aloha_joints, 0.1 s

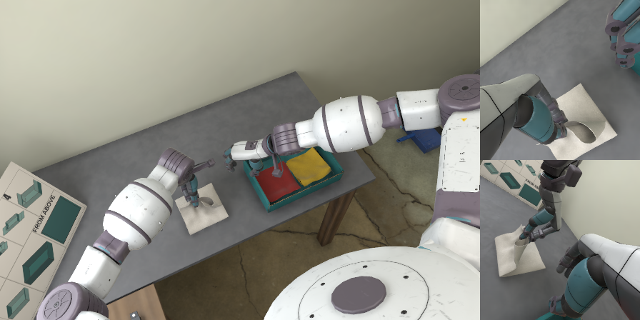R joints 112 56 -116 112 54 -26 37, 686 -162 874, 7 8 -99, 75 65 10, 50, tips 21 23 153, 30 93 155, 6 94 154. L joints 86 29 -79 91 58 -82 56, 702 21 818, -44 4 -90, -89 9 44, 0, tips 19 -45 154, 30 -60 154, 6 -60 154. Torso joints 482. Base. Camera 112 144 2007, 46 -24 -85, -51 -86 -4
[1.499, 0.502, -1.377, 1.591, 1.010, -1.428, 0.970, 0.00, 0.019, -0.045, 0.154, 0.030, -0.060, 0.154, 0.006, -0.060, 0.154, 1.959, 0.977, -2.023, 1.946, 0.934, -0.460, 0.640, 0.42, 0.021, 0.023, 0.153, 0.030, 0.093, 0.155, 0.006, 0.094, 0.154, 0.482, 0.000, 0.000, 0.000]

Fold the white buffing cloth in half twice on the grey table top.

[1.508, 0.452, -1.370, 1.470, 1.083, -1.458, 0.894, 0.00, 0.022, -0.060, 0.150, 0.029, -0.054, 0.151, 0.006, -0.058, 0.153, 1.957, 0.979, -2.013, 1.961, 0.919, -0.511, 0.676, 0.43, 0.021, 0.023, 0.153, 0.030, 0.094, 0.155, 0.006, 0.093, 0.154, 0.482, 0.000, 0.000, 0.000]
